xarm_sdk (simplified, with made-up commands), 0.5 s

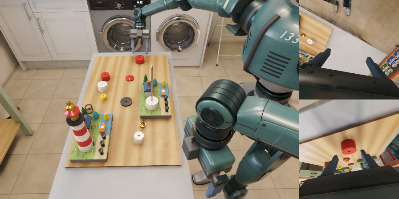R 366 -597 920, 20 59 -78, -95 32 0, 69. L 420 240 1149, 0 0 -100, 0 100 0, 110. Base. Camera 582 422 1595, -18 -67 -72, -96 27 -1
right.set_servo_cartesian([365.6, -597.2, 920.2, 179.9, 38.8, -108.5])
right.set_gripper_position(534)
left.set_servo_cartesian([420.3, 240.2, 1148.8, -180.0, 0.1, -179.9])
left.set_gripper_position(850)
base.move(0.0, 0.0, 0.0)

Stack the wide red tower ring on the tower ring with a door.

right.set_servo_cartesian([367.6, -589.7, 903.1, 179.8, 38.6, -109.0])
base.move(-0.1, -0.1, 0.0)
